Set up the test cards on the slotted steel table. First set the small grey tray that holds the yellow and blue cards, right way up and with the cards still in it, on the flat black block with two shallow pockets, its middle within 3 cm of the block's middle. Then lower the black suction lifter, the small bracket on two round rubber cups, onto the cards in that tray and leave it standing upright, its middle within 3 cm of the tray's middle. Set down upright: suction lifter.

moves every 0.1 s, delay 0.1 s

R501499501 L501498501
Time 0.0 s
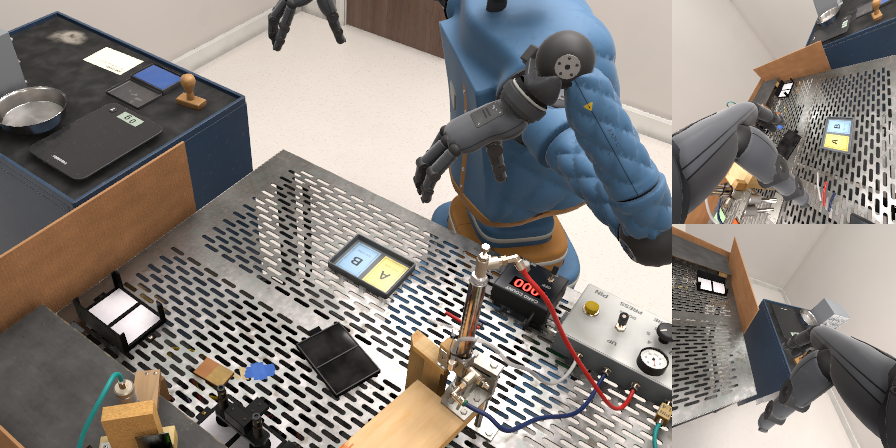C542 R488653544500600500401500486096t517487622i529606624m506607625r482607621e510621625 L547657447500600500599500514096t517513622i529394623m506393625r482393621e616668431

L501499501
R501500501e499499500 Le505497501
Re500496501 L501500501e510493503
R501499502e500493501 L501499502e514490504
Re500493501 Le515488504
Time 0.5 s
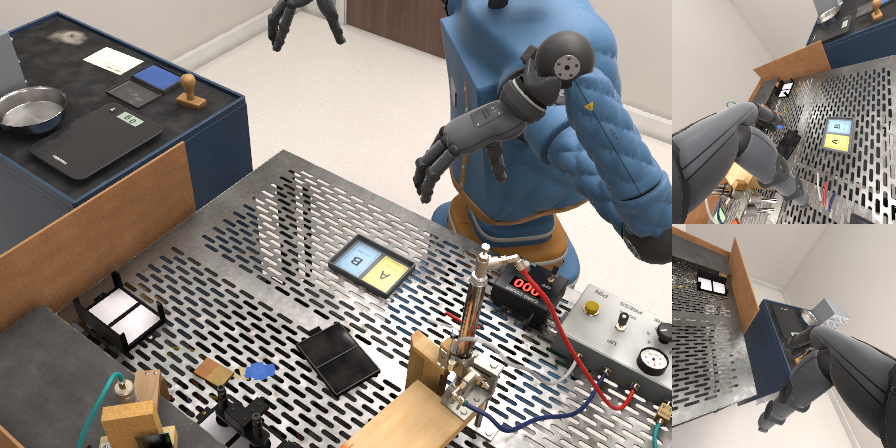C542 R488653543500600500401500486096t517487622i529606624m506607625r482607621e510619625 L547657447500600500599500514096t517513622i529394623m506393625r482393621e618666431

Re501491501 Le516486504
Re501491501 Le515486504
R501498501e501490501 L501498501e515486504
Re501492500 Le512487503
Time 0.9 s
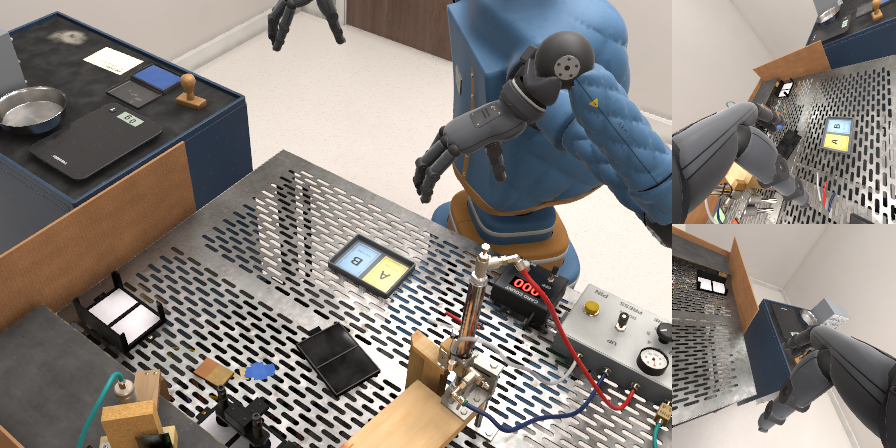C542 R488653544500600500401500486096t517487622i529606623m506607625r482607621e511615626 L547657447500600500599500514096t517513622i529394623m506393625r482393621e625660433

Re501494500 Le509490503
R501499501e500496500 L501498501e505493501
L501497501e501497500
Le500498500
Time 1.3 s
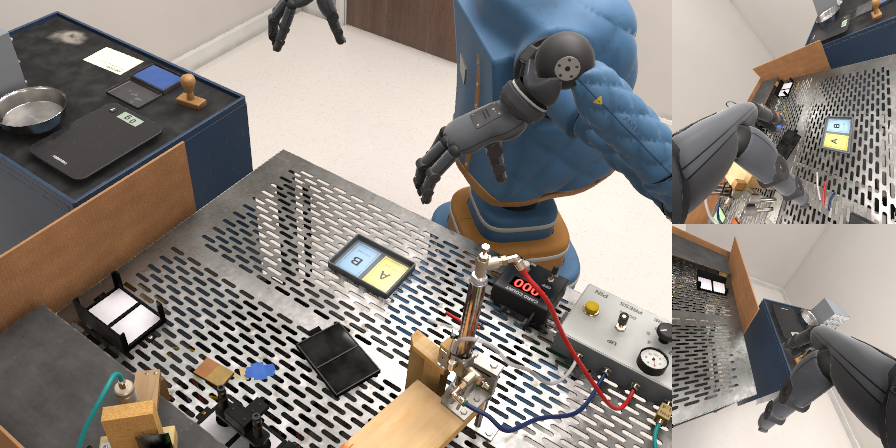C542 R488653543500600500401500486096t517487622i529606623m506607625r482607621e511612626 L547657447500600500599500514096t517513622i529394623m506393625r482393621e630656435

R501499502
hold
hold
hold
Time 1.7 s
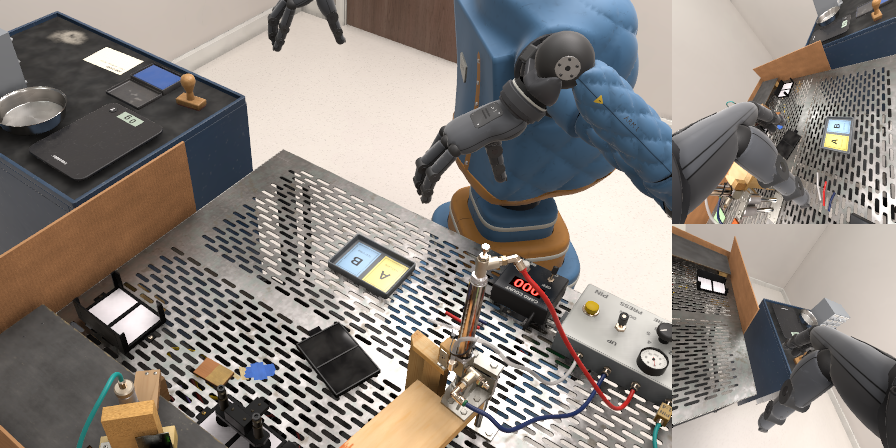C542 R488653544500600500401500486096t517487622i529606623m506607625r482607621e511612626 L547657447500600500599500514096t517513622i529394623m506393625r482393621e630656435

Lt500502499i500497499m500499500
Lt500508496i501490495m500494497r500497499
Lt500517491i502483490m500487492r499492495
Lt500520488i502479485m500480486r498483488
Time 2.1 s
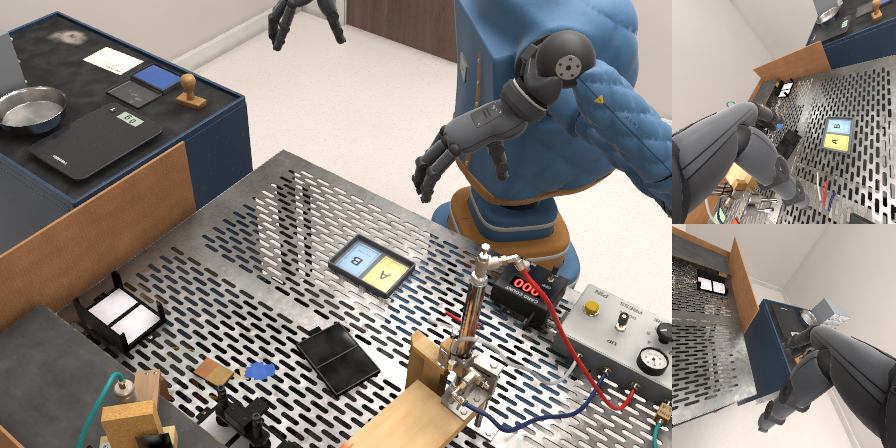C542 R488653544500600500401500486096t517487622i529606623m506607625r482607621e511612626 L547657447500600500599500514096t517517620i530389622m506390623r482391620e630656435

Lt500516489i502484487m500486489r498481486
Li501491491m500491493
Lt500504496i500496495m500494495r499492493
Lt500502498
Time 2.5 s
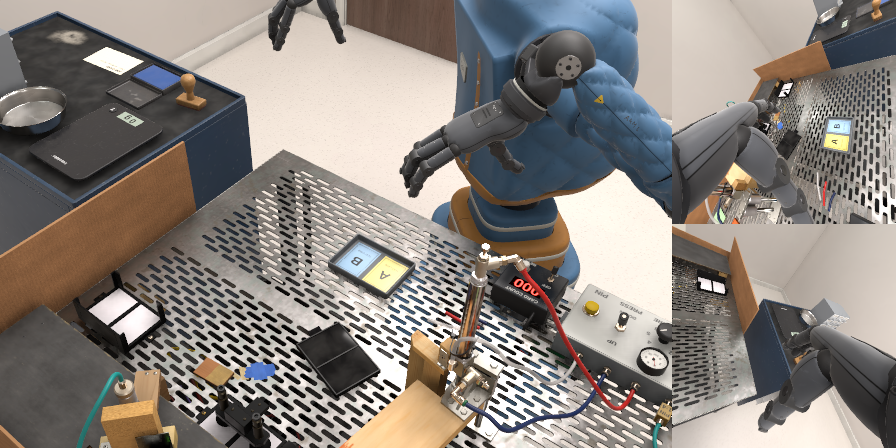C542 R488653544500600500401500486096t517487622i529606623m506607625r482607621e511611626 L547657447500600500599500514096t517535608i532371608m506372610r480372606e630656435

hold
Lt500500499i500502502m500501501r500501501
L497501504500497500500t500495504i499508507m500508507r501507506
L491505507500494501500t500491508i498513510m500512510r501511510e490502496
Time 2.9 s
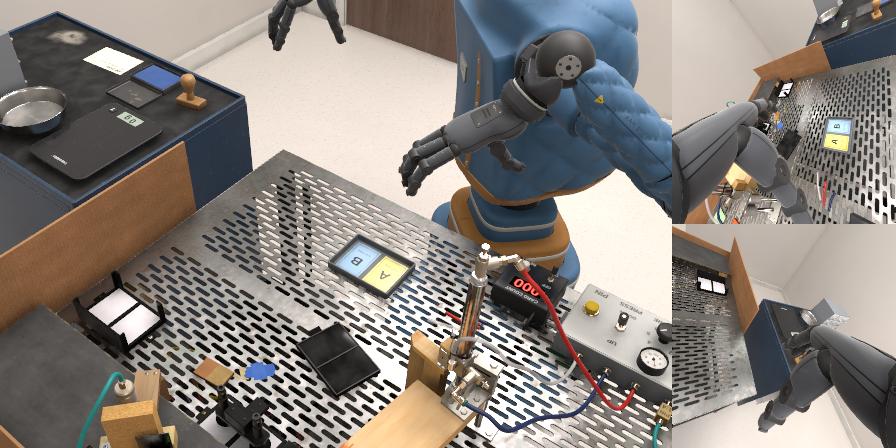C542 R488653544500600500401500486096t517487622i529606623m506607625r482607621e511611626 L547657447500600500599500515096t517536607i532371607m506370609r480370605e630656435

L484510510500490501500t500489509i498514510m500513510r501511509e484504493
L479514512500487501500t500494504i499506504m500506504e477500492
L477517515500485501500t500497502i500504503m500505503r501506504e477498491
L477521516500483501500e474496492
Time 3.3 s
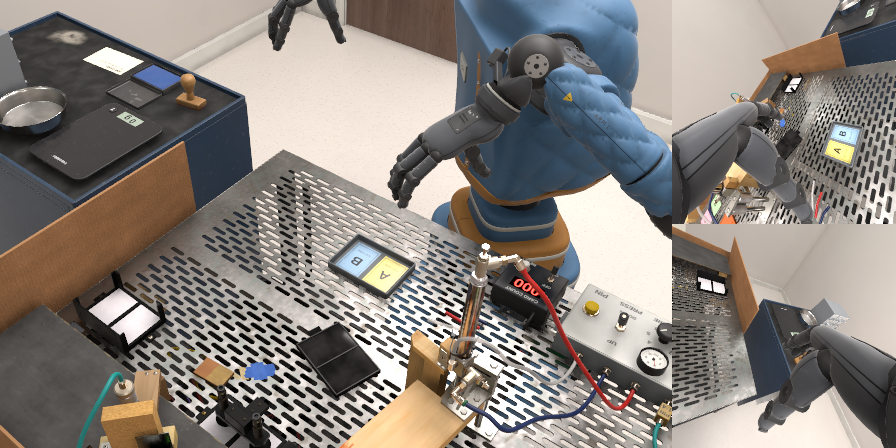C542 R488653544500600500401500486096t517487622i529606623m506607625r482607621e511611626 L538662452499600500595501531096t517526615i530384617m506382619r481382615e624657432

Re499502499 L478524516500482501500e472495493
L479526515501482501500t500499500e472492494
L481526514500482502500t500499500e473489495
L484530514500482501500t500497500
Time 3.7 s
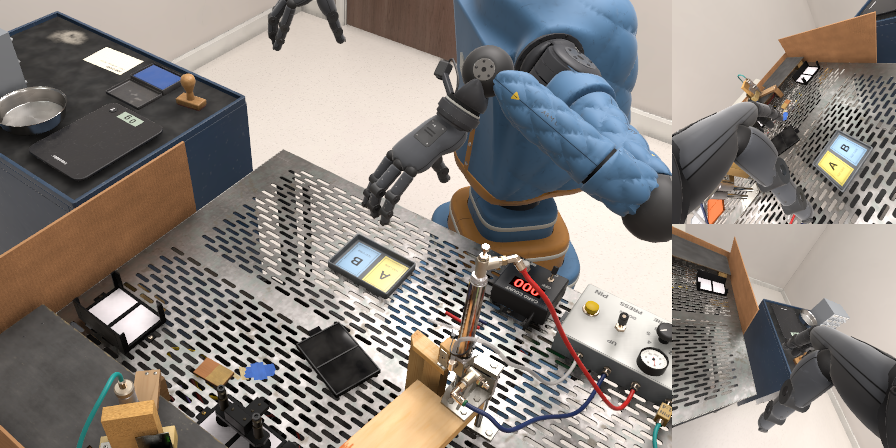C542 R488653544500600500401500486096t517487622i529606623m506607625r482607621e511612626 L528674458498600501583501556096t517524617i530386619m506385620r481385617e612654429

L485531512501482501500t500499500i500502500m500501500
Re500501499 L487532511501482501500t500501499i500501500m500501500e468488499
Re499502499 L490531509500486501500t500499501i500499500m500499500e472486500
L492528507500491501500i500499500m500499500e478489501
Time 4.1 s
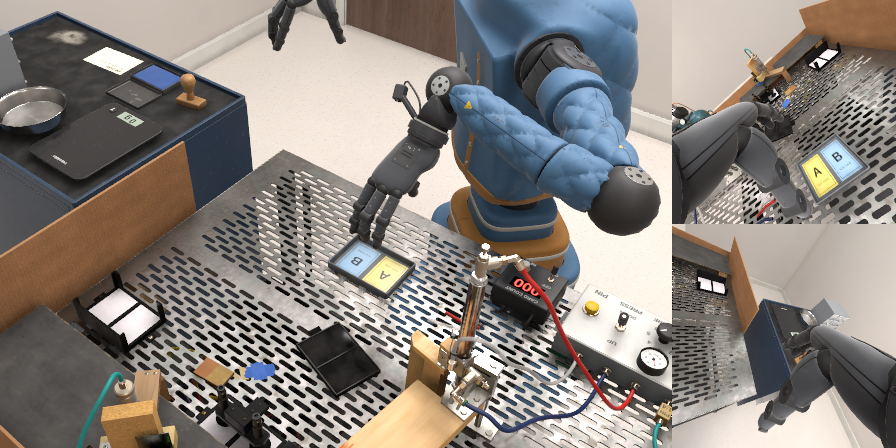C542 R488652544500600500401500486096t517487622i529606623m506607625r482607621e511612626 L521689463497600501565502576096t517523617i530387619m506386620r481385617e599650428

L495525505500495500500e484495501
L497519504t500499500e488498501
L499511503e493499501
Le496499500
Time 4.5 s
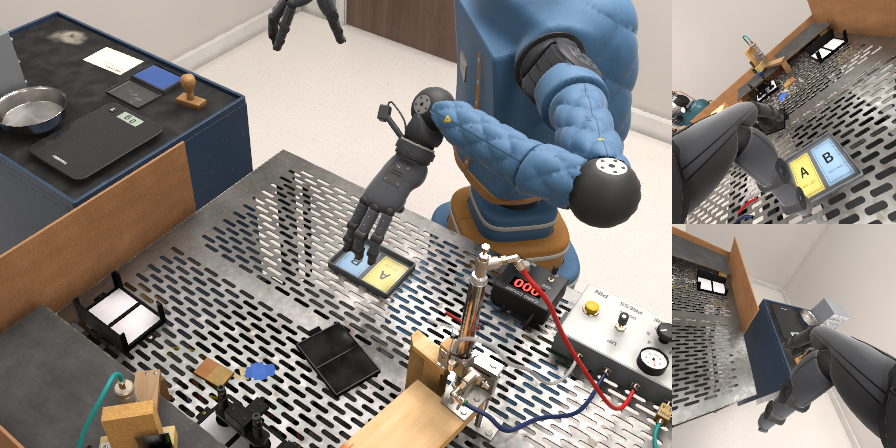C542 R488653544500600500401500486096t517487622i529606623m506607625r482607621e511612626 L519699464497600500560502580096t517521618i530386619m506385620r481385617e592647428

hold
L501499501
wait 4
L501498501
L502497502
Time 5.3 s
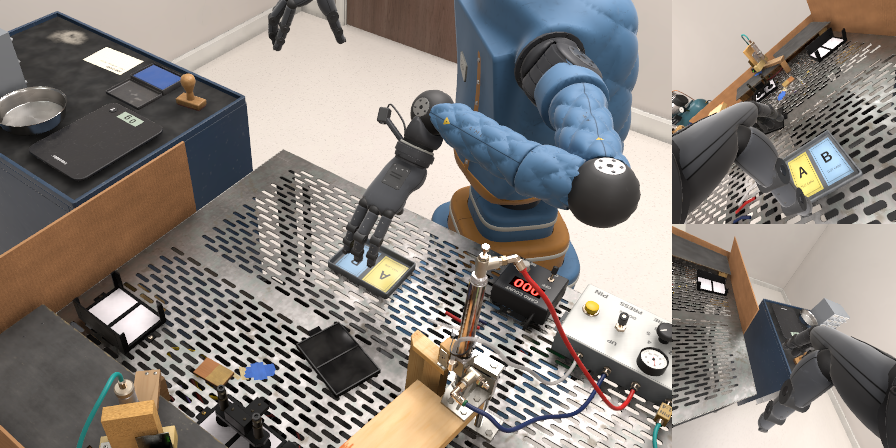C542 R488653544500600500401500486096t517487622i529606623m506607625r482607621e511612626 L519700464496600500560502580096t517521617i530386619m506385620r481385617e591647428

hold
L501497502
hold
hold
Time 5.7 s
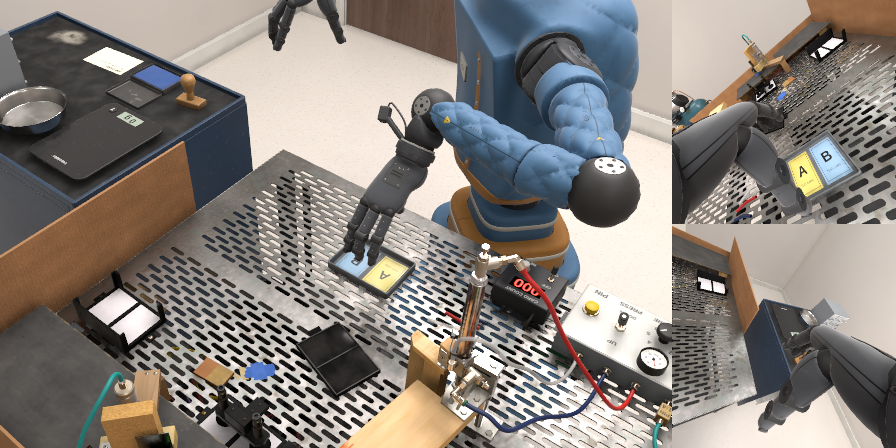C542 R488653544500600500401500486096t517487622i529606623m506607625r482607621e511612626 L519699465496600500560502580096t517521617i530386619m506385620r481385617e591646428

L498507506
Re500501499 L495517510e480490503
L494525511e476488505
L495529510e475489506
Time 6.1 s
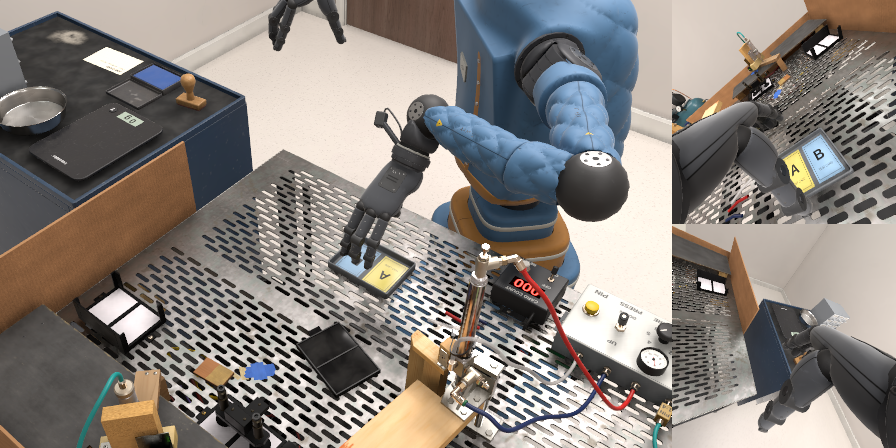C542 R488653544500600500401500486096t517487622i529606623m506607625r482607621e511612626 L517705467496600500560502580096t517521617i530386619m506385620r481385617e587644429

L499529507
L500524503
L501519501e487498503
L501514501e488496503
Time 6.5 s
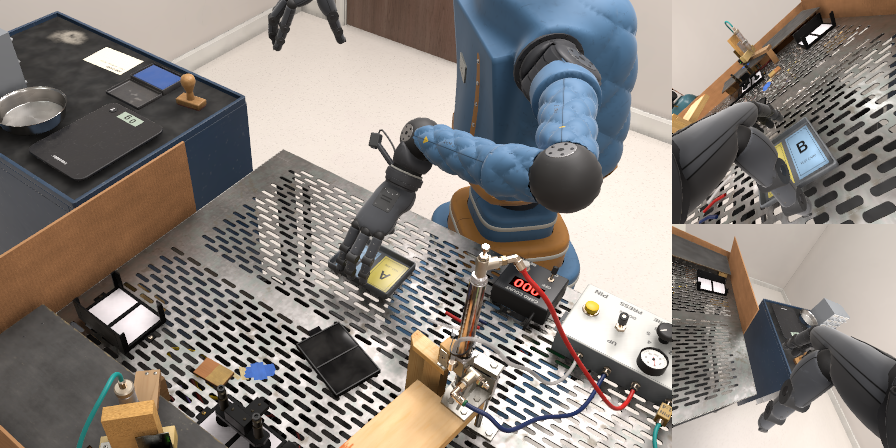C542 R488653544500600500401500486096t517487622i529606623m506607625r482607621e511612626 L516717469496600500560502580096t517521617i530386619m506385620r481385617e579642431

L501508501500499501500e491497502
L501504501e494498501
L500500501500500500500e496496503
hold
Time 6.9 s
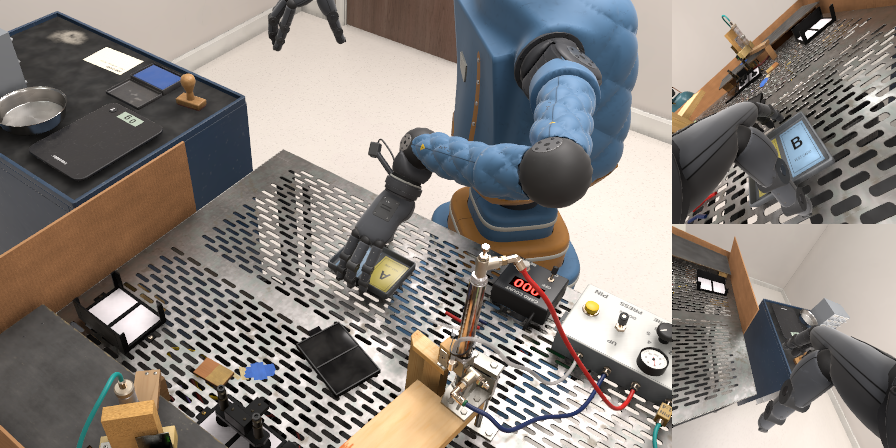C542 R488653544500600500401500486096t517487622i529606623m506607625r482607621e511612626 L516721469496600500559502580096t517521617i530386619m506385620r481385617e575641432

hold
hold
Lt500495503i499506503m500506503r501506503
Lt500489505i499511505m500512504r501511504
Lt500489505i499511505m500512504r501512504
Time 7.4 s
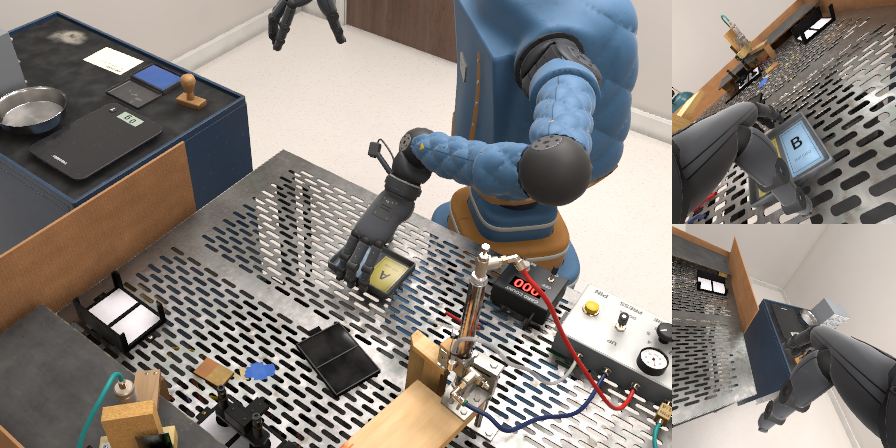C542 R488653544500600500401500486096t517487622i529606623m506607625r482607621e511612626 L516721469496600500560502580096t517519619i530389621m506388622r482388618e575640432

Lt500490504i499509503m500511502r501510502
Lt500493502i499507501m500507501r501507501
Li499506500m500505500r500505500
Lt500498500i500503501m500501500r500501500
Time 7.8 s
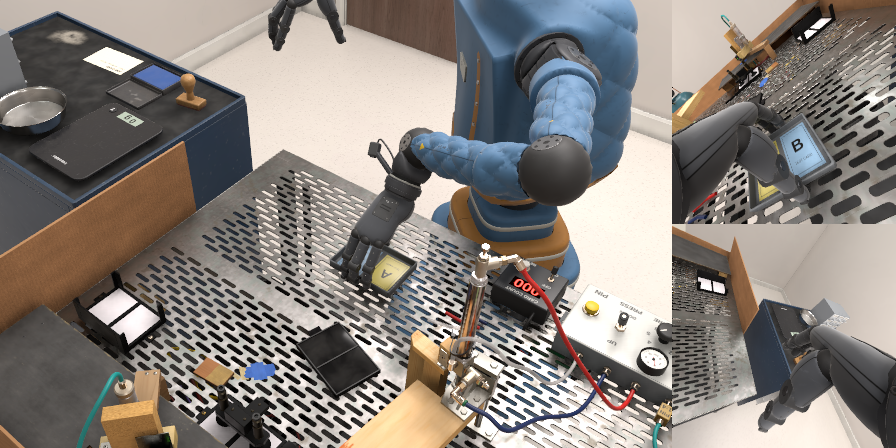C542 R488653544500600500401500486096t517487622i529606623m506607625r482607621e511612626 L516721469496600500560502580093t517510623i528400624m506400625r483400621e575640432

Lt500486503i500508502m500504500r500502500
Lt500474504i499514503m500506501r500503501
Lr500504501
Lt500472504i499518501m500512500
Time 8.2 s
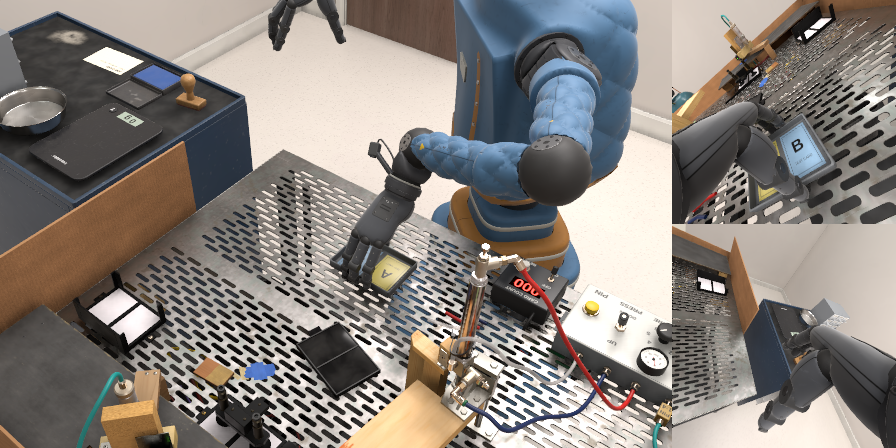C542 R488653544500600500401500486096t517487622i529606623m506607625r482607621e511612626 L516721469496600500560502580091t517508623i528401625m506400625r483400621e575640432

L501498501t501470504i499520501m500513500
L501497501t501468504
Lt502467504i499518501m500511500
L501495500
L501491500
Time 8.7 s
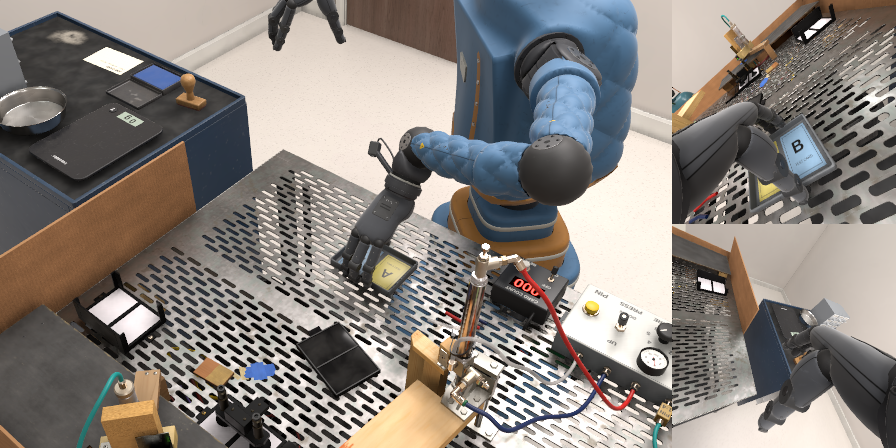C542 R488653544500600500401500486096t517487622i529606623m506607625r482607621e511612626 L516721469496600500560502580091t516509623i528403625m506402625r483401621e575640432

L500485498
L499480494
L496480485
L492486472500500501500
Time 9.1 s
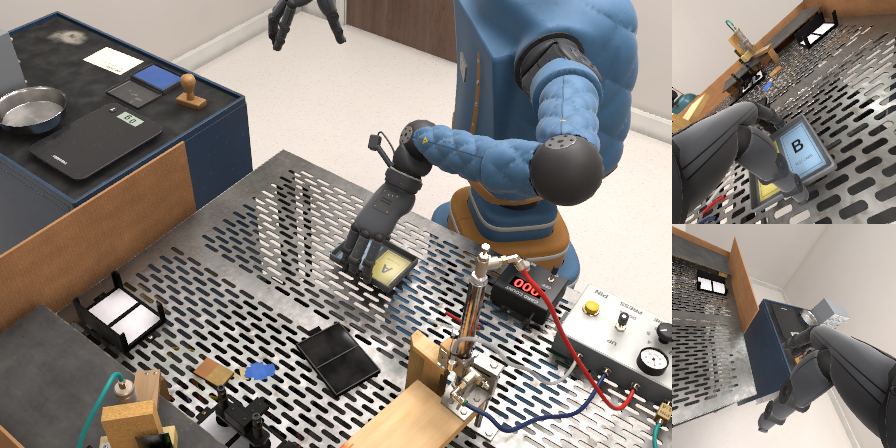C542 R488653544500600500401500486096t517487622i529606623m506607625r482607621e511612626 L516715468496600500560502580090t516509623i528403625m506402625r483401621e580640431

L490492463
L489496460
L489498460500500501500t503467504i499518501r500503500
L489498461
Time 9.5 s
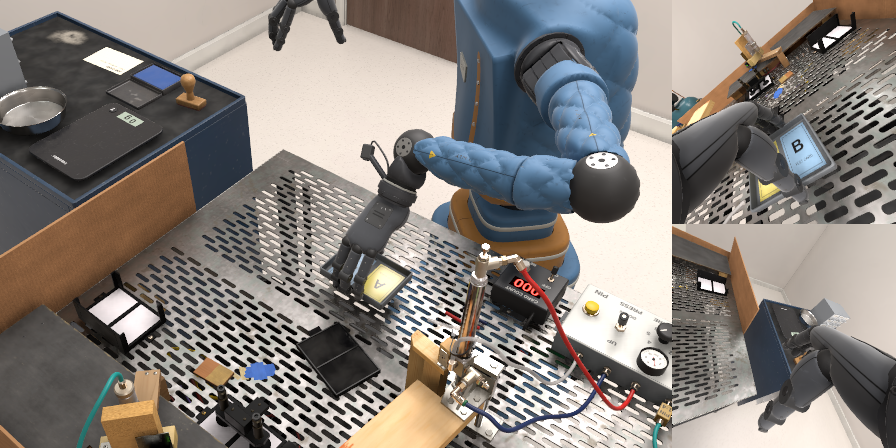C542 R488653543500600500401500486096t517487622i529606623m506607625r482607621e511612626 L511712452496600501560502580090t516509623i528403625m506402625r483401621e592645428

L491497464500500501500
L493497471r500504501
L494498478
L496498486
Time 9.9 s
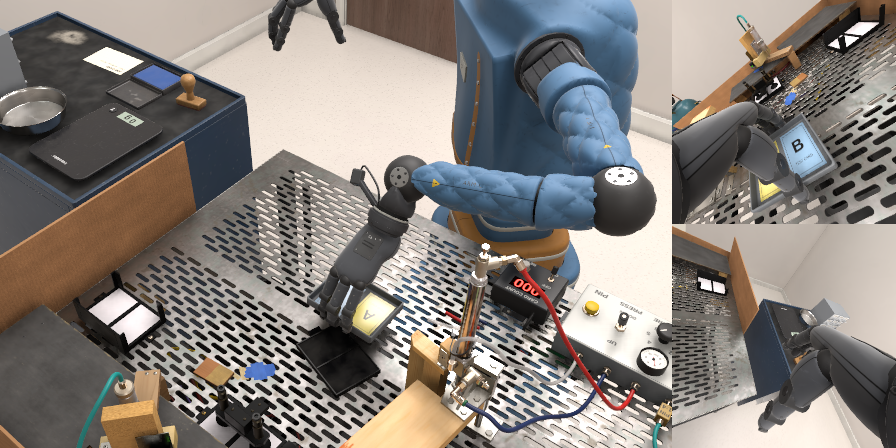C542 R488653543500600500401500486096t517487622i529606623m506607625r482607621e511612626 L507711436495600501560502580090t517509623i528403624m506402625r483401621e598650428

L498498492
Lr499503500
hold
hold
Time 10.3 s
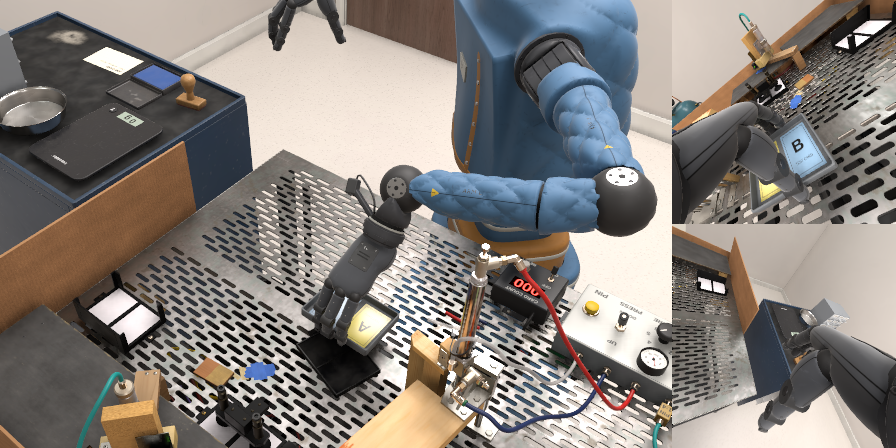C542 R488653544500600500401500486096t517487622i529606623m506607625r482607621e511612626 L505712432495600501560502580090t517509623i528403624m506402625r483401621e598650428

L499499494
L497499485
L495500479t502468504r499504501
L494500476
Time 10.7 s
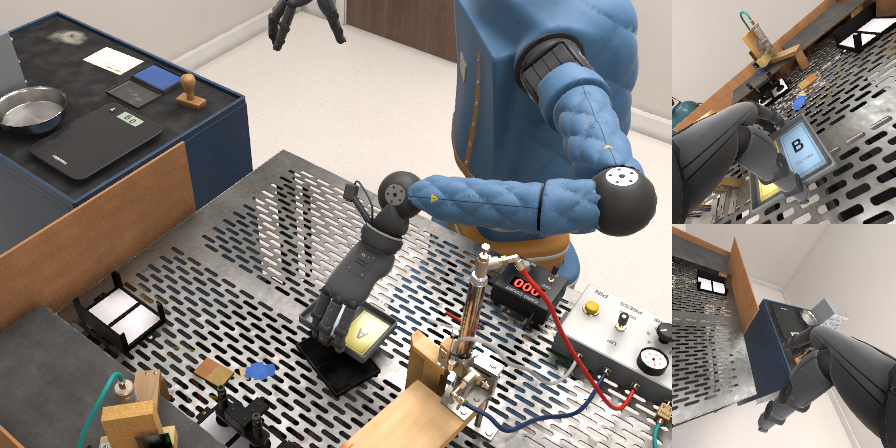C542 R488653544500600500401500486096t517487622i529606623m506607625r482607621e511612626 L504712427495600501560502580090t517509623i528403624m506402625r483401621e598650428

L495504479
L496509484i499519502r499503500
L498510490
L500509496
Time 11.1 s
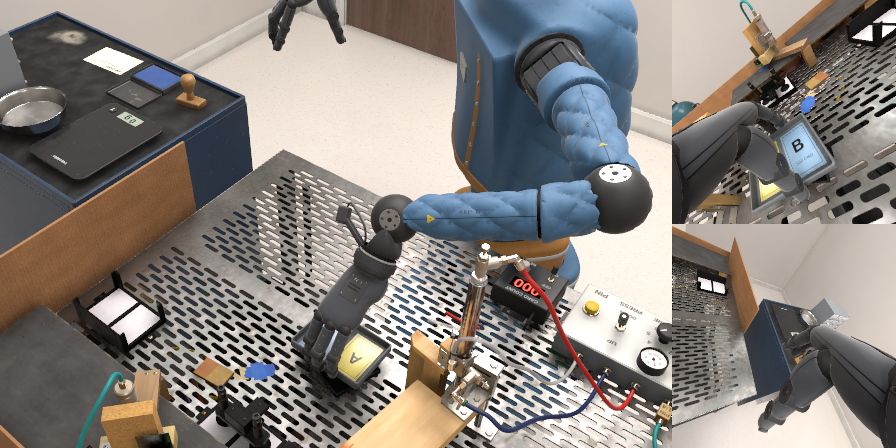C542 R488653544500600500401500486096t517487622i529606623m506607625r482607621e511612626 L501716418495600501560502580090t518509623i528402624m506402625r483401621e596649428

L501506500t501467504i499519501r499504501
L501502501
hold
L501499501t501468504i499518501r499503500
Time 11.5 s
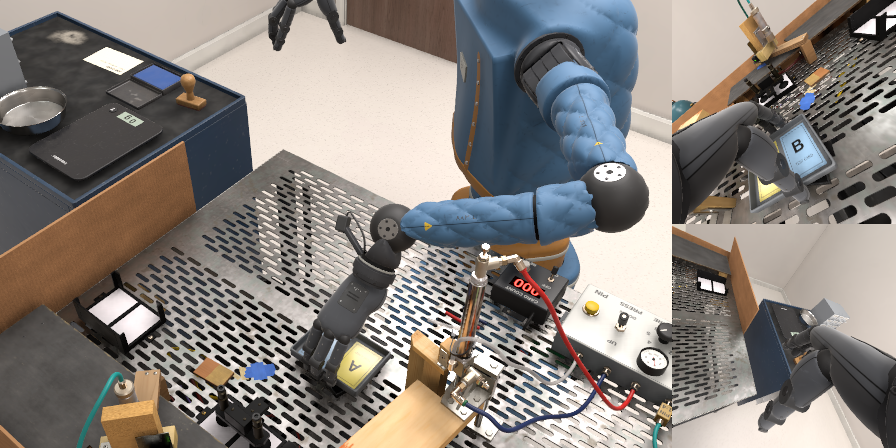C542 R488653544500600500401500486096t517487622i529606623m506607625r482607621e511612626 L501718417495600501560502580090t517509623i528403624m506402625r483401621e595648428

hold
Li499518502r499503500
L501499501t501476504i500514501m500508500r499503501
Lt500492502i500505501m500503500r500501500
L501500501t500501500i500499500m500499500r500499500
L501499501t500501500
Lt500501500i500498500m500498500r500498500
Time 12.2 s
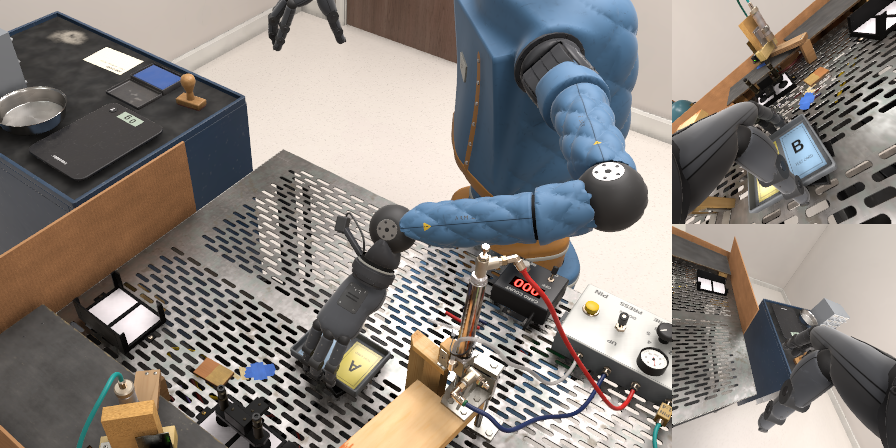C542 R488653544500600500401500486096t517487622i529606623m506607625r482607621e511612626 L501719417495600501560502580094t517512622i528401624m506401624r483400621e594648428

L502497501t500501500i500498500m500498500r500497500
L501495501t500504498i500497500m500493500r499494500
L501489501t500510494i501489496m500489497r499489497
L501480501t500507496
